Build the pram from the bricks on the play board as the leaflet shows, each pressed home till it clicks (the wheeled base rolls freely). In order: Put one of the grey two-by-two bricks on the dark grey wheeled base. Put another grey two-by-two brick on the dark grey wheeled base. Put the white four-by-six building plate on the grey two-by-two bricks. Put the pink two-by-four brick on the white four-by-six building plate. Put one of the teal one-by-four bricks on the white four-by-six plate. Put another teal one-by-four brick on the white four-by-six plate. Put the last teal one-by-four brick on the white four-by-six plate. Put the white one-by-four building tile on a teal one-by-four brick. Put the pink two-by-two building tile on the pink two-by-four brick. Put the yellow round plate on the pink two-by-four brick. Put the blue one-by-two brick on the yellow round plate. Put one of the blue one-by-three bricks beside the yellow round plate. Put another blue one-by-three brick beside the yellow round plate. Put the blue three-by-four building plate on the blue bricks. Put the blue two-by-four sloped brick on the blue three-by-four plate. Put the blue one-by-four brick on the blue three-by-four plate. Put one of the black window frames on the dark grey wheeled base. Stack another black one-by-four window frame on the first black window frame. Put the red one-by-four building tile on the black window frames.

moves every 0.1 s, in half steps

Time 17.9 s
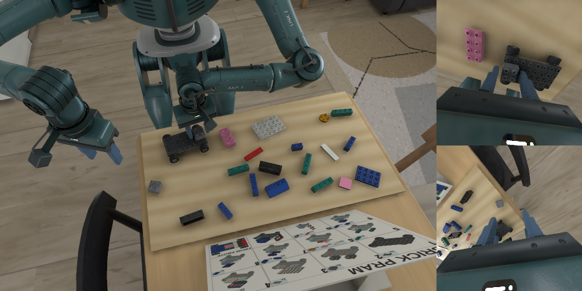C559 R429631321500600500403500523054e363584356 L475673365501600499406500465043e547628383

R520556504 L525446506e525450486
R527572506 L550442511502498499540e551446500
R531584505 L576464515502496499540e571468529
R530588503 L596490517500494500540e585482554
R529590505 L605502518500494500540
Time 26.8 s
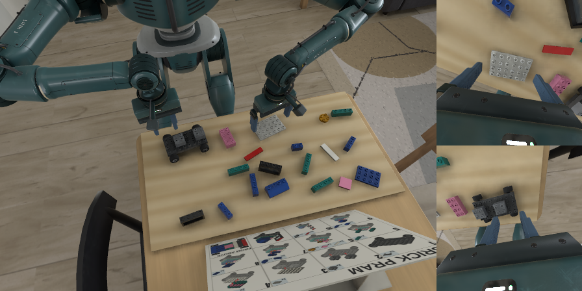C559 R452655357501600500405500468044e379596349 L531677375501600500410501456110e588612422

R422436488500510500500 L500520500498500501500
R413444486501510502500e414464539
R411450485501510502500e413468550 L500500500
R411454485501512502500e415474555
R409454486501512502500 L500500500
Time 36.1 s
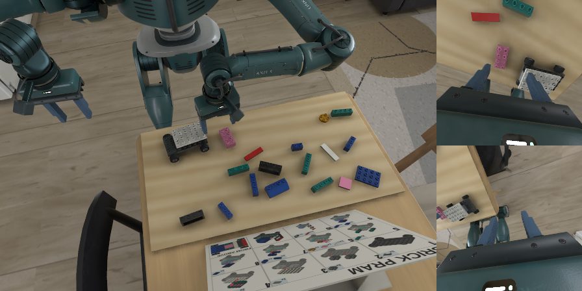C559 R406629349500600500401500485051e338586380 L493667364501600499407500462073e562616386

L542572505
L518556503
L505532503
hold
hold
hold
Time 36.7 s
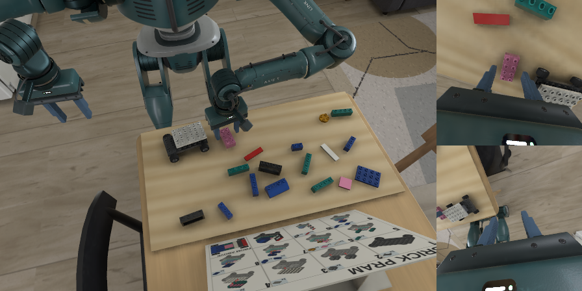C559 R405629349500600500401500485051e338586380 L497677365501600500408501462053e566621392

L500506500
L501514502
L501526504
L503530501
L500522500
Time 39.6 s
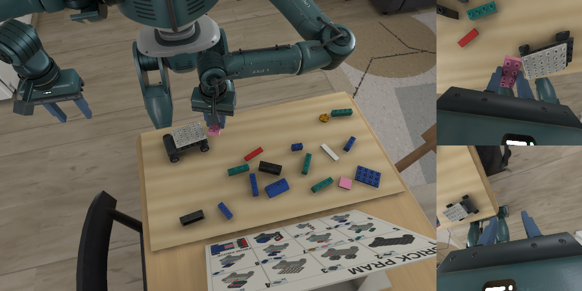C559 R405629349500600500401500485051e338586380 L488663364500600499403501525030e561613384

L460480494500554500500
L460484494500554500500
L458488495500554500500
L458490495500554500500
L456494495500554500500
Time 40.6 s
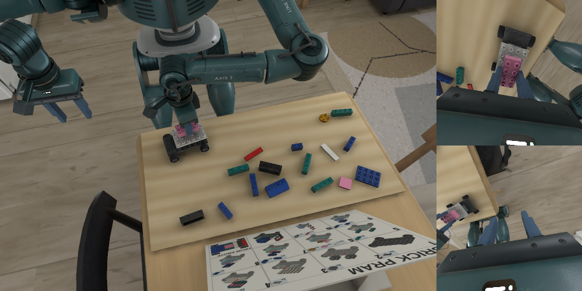C559 R405629349500600500401500485051e338586380 L468664361499600499462500593030e542610372

L496526499500510500500
L497514499
L500506500
L503504501
hold
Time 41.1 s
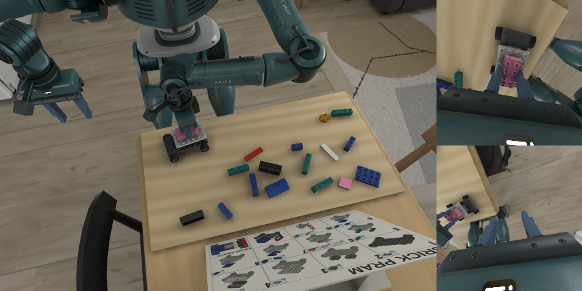C559 R405629349500600500401500485051e338586380 L468667361499600499465500594030e542612372

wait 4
L502500499
L503500501
L503502501
L502506499
L502510499
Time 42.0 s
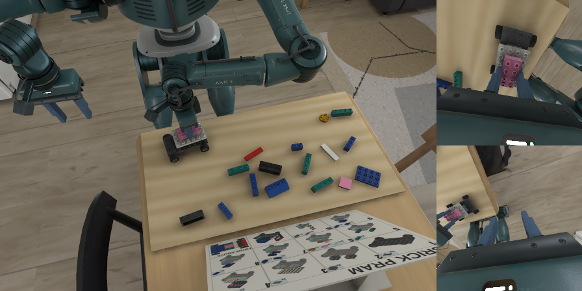C559 R405629349500600500401500485051e338586380 L468667361499600499465500594030e542612373

L500512500
L500512500
L502512499
hold
hold
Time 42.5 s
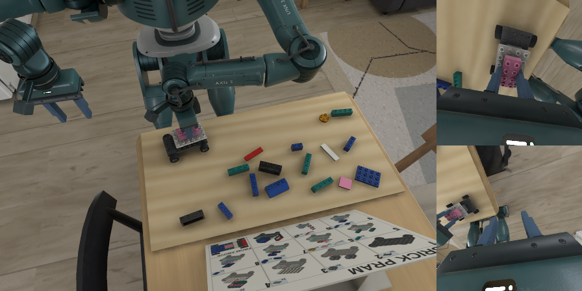C559 R405629349500600500401500485051e338586380 L468668361499600499465500594030e542612373

hold
L502516499
L502520499
L502524499
L502528499
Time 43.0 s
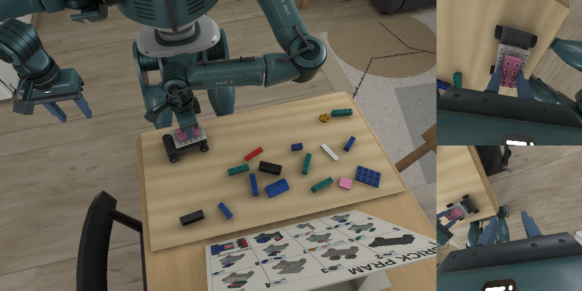C559 R405629349500600500401500485051e338586380 L468668361499600499465501594030e542613373

hold
L504526501
hold
hold
hold
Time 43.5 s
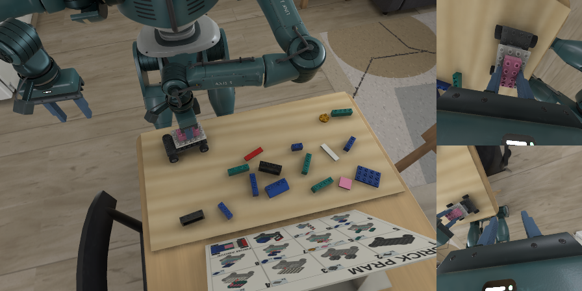C559 R405629349500600500401500485051e338586380 L468668361499600499465501594030e542613373

L504528501
L503530501
hold
L504532501
hold
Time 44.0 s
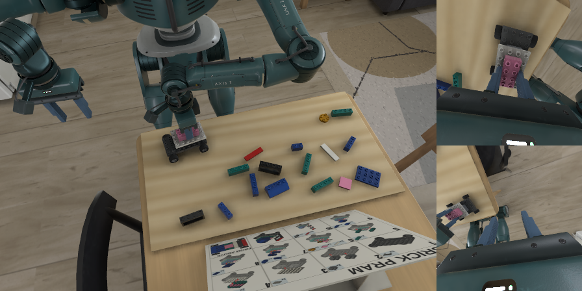C559 R405629349500600500401500485051e338586380 L468668361499600499465501594030e542613373

hold
hold
L504516501
L504502501
L503498501
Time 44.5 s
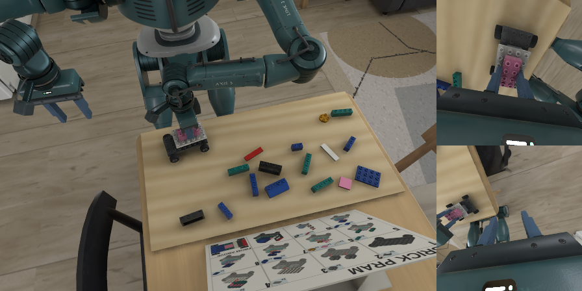C559 R405630349500600500401500485051e338586380 L468668361499600499465500594030e542613373

L502498499500500500515
L500498500500500500509
hold
hold
L500498500
L500484500
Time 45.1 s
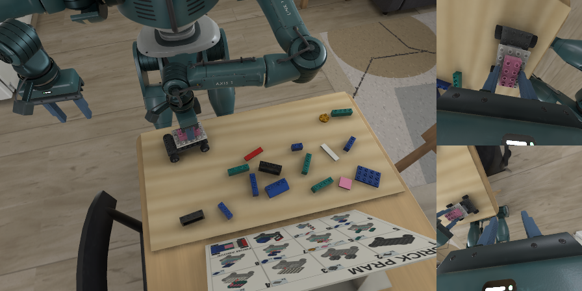C559 R405629349500600500401500485051e338586380 L468668361499600499465500594039e543612373

L498472501
L498476501
L498490501
hold
hold
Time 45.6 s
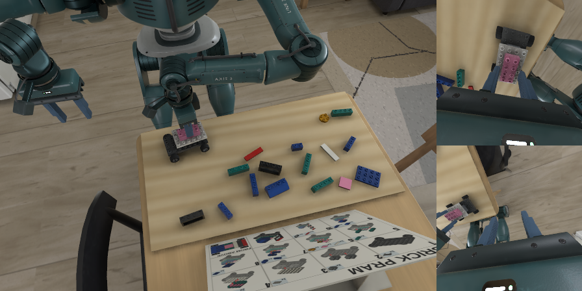C559 R405629349500600500401500485051e338586380 L468663361499600499465500594039e542610372

L502500499500500500470
hold
L500500500
hold
hold
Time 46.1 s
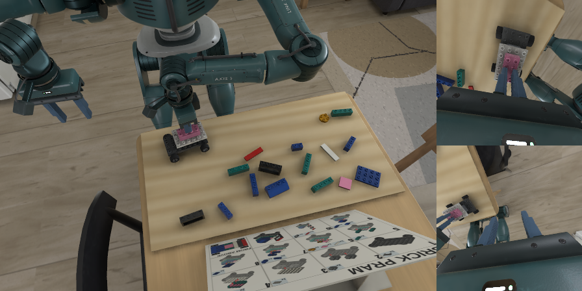C559 R405629349500600500401500485051e338586380 L468663361499600499465500594010e542610372

hold
L500502500
L500506500
L500512500
L500514500
L500512500
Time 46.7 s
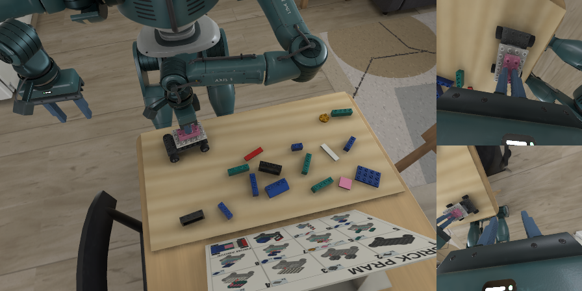C559 R405629349500600500401500485051e338586380 L468664361499600499465501594009e542611373

L502518499
L502522499
L504526501
L504528501
hold
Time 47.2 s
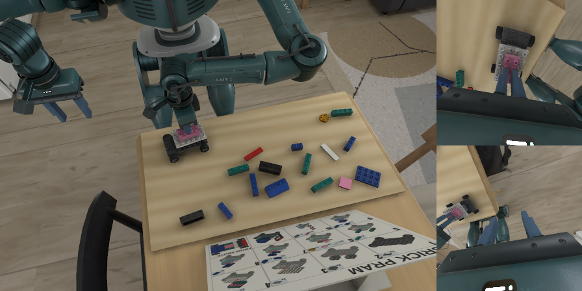C559 R405629349500600500401500485051e338586380 L468665361499600499465501594009e542611373

hold
hold
L504532501
L503534501
L504536501
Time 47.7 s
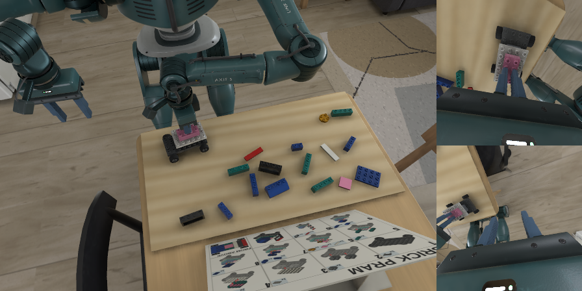C559 R405629349500600500401500485051e338586380 L468665361499600499465501594009e542611373

L505538503
hold
hold
L507528502
L507516502
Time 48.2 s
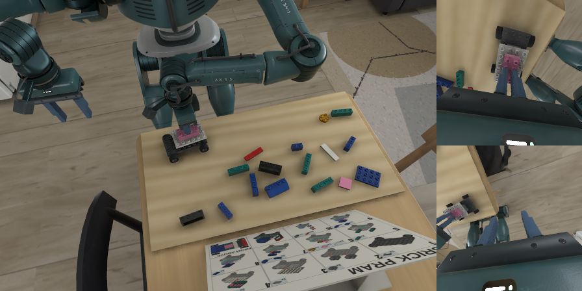C559 R405629349500600500401500485051e338586380 L468665361499600499465501594009e542611373

L504508501
L502502499
L502498499
L499496498500500500535
L499496498
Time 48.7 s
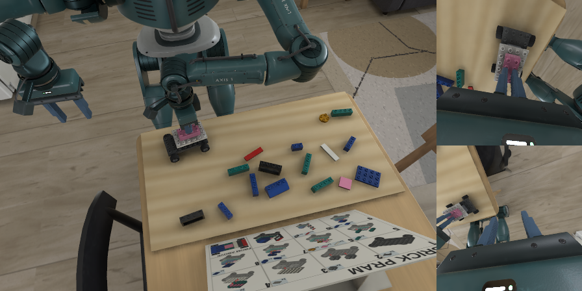C559 R405629349500600500401500485051e338586380 L468664361499600499465500594009e542611373

hold
hold
hold
hold
L500502500
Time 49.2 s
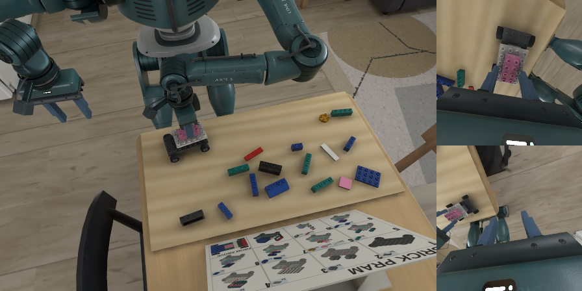C559 R405629349500600500401500485051e338586380 L468664361499600499465500594044e542611372

L500512500e500498500
L499524503
L498524501
L500518500
hold
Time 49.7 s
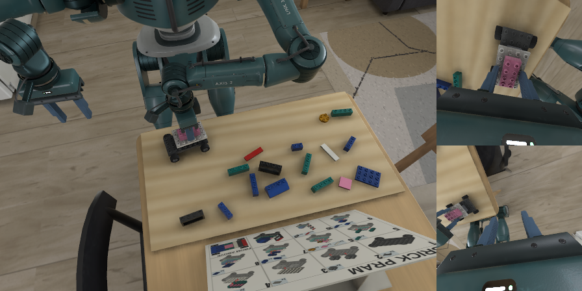C559 R405629349500600500401500485051e338586380 L468668361499600499465500594044e542612373

hold
L500500500500500500475
hold
hold
hold
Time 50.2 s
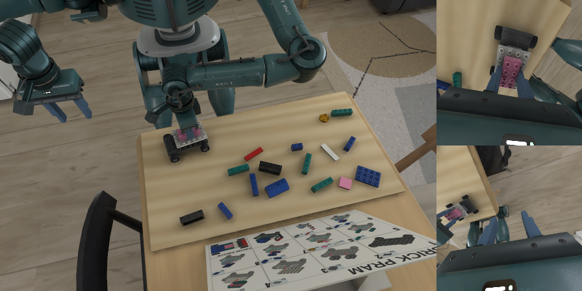C559 R405629349500600500401500485051e338586380 L468668361499600500465500594031e542612373

hold
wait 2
L500496500
L500492500
L500492500
L500494500
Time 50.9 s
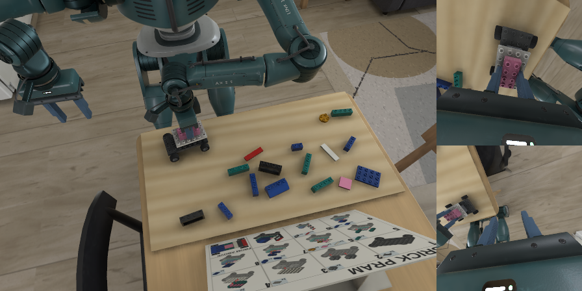C559 R405629349500600500401500485051e338586380 L468667361499600499465500594030e542612373

hold
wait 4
L499502503
L499506503
L500506500
L500506500
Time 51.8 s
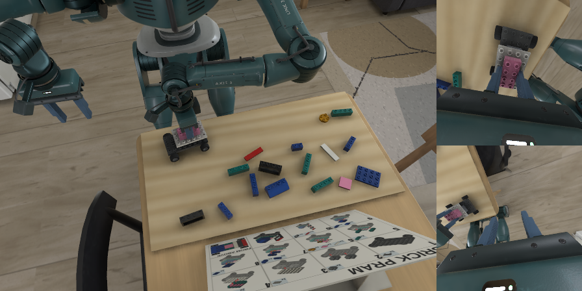C559 R405629349500600500401500485051e338586380 L468668362499600500465500594030e542612373

hold
L500502500500500500514
L500500500500500500513
hold
hold
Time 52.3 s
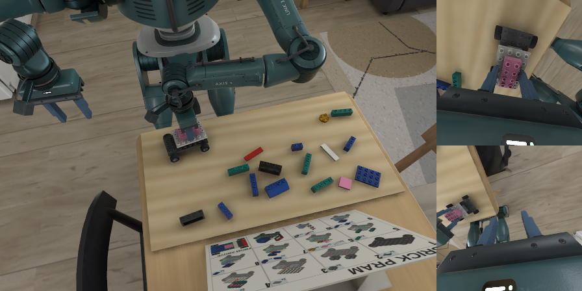C559 R405629349500600500401500485051e338586380 L468668362499600499465500594043e542612373

L502496499
L502482499
L506464500500498500500
L527442504500490500500
L550432511500482500500
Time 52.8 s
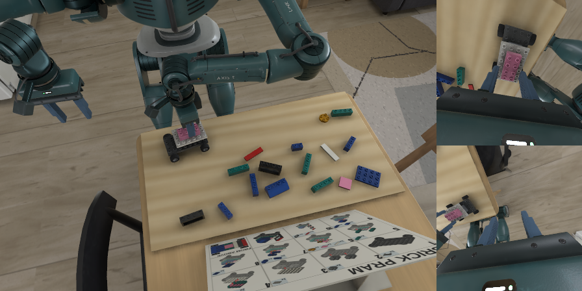C559 R405630349500600500401500485051e338586380 L470661362499600499462500592043e545609373

L577448517500474500500
L595476521500470500525
L609498523502468499500
L609512525502468499500
L607518526502470499500e589494585
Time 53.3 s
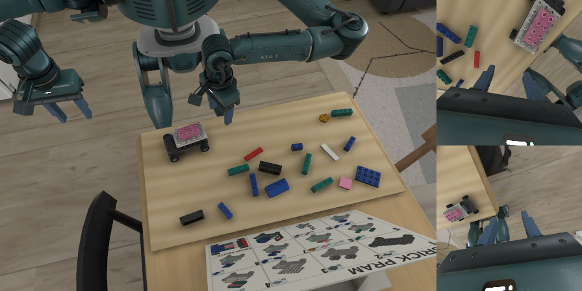C559 R405630349500600500401500485051e338586380 L496655367499600499439500579065e568606387

L607518524499470498500e580490591
L610516521499468498500e575484600
L610516521500468500500
L609518523502470499500
L609516525502470499500
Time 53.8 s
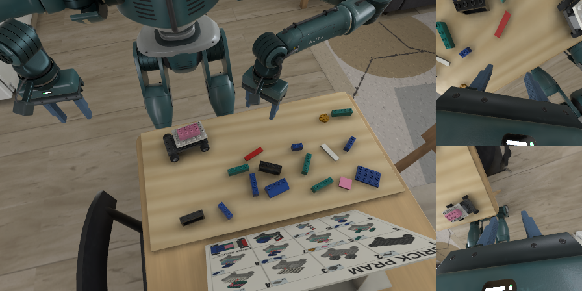C559 R405629349500600500401500485051e338586380 L525660373500600499419500558068e587602415

L609514523500470500500
L608514521500468500500
L609516523499468498500
L611516523499470498500
L608516521500470500500
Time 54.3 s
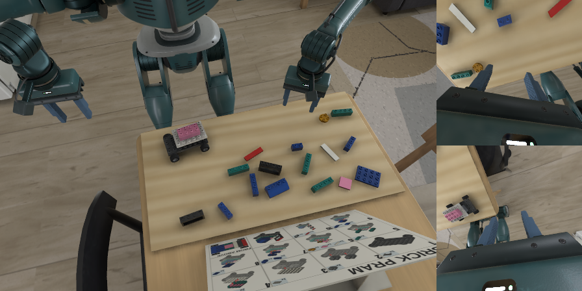C559 R405629349500600500401500485051e338586380 L554664379500600499406500533068e593595442

L606518522500468500500
L606518522500468500500
L608518521501470497500
L606526520501470497500
L592536518500472500500
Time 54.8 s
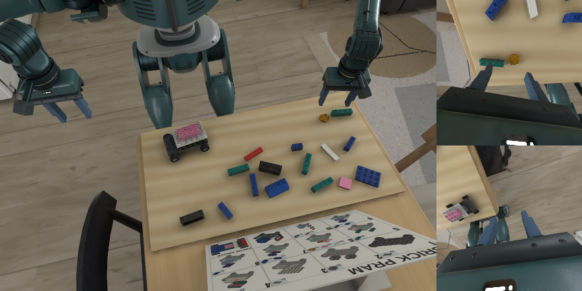C559 R405629349500600500401500485051e338586380 L582669385501600499400501505068e592590455

L563540513500480500500
L534534508499490498500
L511520503
hold
L500502500500500500500
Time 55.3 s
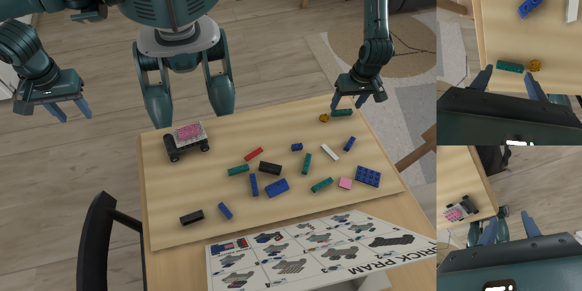C559 R405629349500600500401500485051e338586380 L592676387501600499400501495068e592590455

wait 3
L499502503500498500500
L497506503500496500500
L497508503
L499510503
L500522500
